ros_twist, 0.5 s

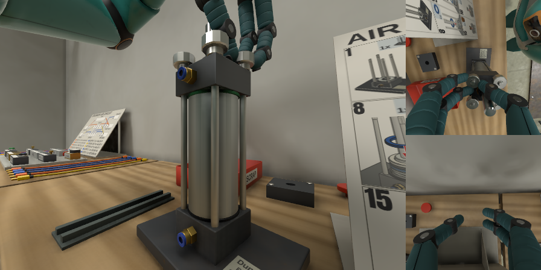R 575 -277 265, 34 0 -94, 1 -100 1, 33, tips 0 -26 145, 12 24 146, -12 24 146. L 338 117 219, 0 0 -100, -97 23 0, 10, tips 0 16 144, 12 -16 146, -12 -6 144. Base. Head 34 0. Camera 169 51 129, 82 57 0, 57 -82 0

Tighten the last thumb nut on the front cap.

right_twist: {linear: {x: 0.000, y: 0.000, z: 0.000}, angular: {x: 0.00, y: 0.00, z: 0.00}}
right_gripper: {position: 0.033}
right_thumb: {thumb_x: 0.000, thumb_y: 0.000, thumb_z: 0.000}
right_index: {index_x: 0.000, index_y: 0.000, index_z: 0.000}
right_middle: {middle_x: 0.000, middle_y: 0.000, middle_z: 0.000}
left_twist: {linear: {x: 0.001, y: 0.005, z: 0.000}, angular: {x: 0.00, y: 0.00, z: 0.01}}
left_gripper: {position: 0.000}
left_thumb: {thumb_x: 0.000, thumb_y: 0.000, thumb_z: 0.000}
left_index: {index_x: 0.000, index_y: -0.004, index_z: 0.004}
left_middle: {middle_x: 0.000, middle_y: 0.014, middle_z: -0.007}
cmd_vel: {linear: {x: 0.000, y: 0.000}, angular: {z: 0.000}}
head: {pan: 0.00, tilt: 0.00}
